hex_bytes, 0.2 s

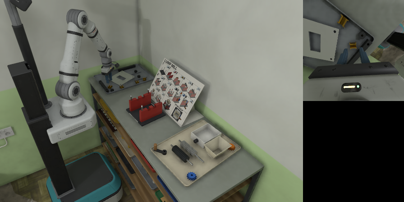R -322 944 1532, 1 100 -1, -33 -1 -94, 36. Base. Camera 1018, 0 60 80, 100 0 0

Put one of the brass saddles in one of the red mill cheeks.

7F77F982D8037EE7FAAC9800800800
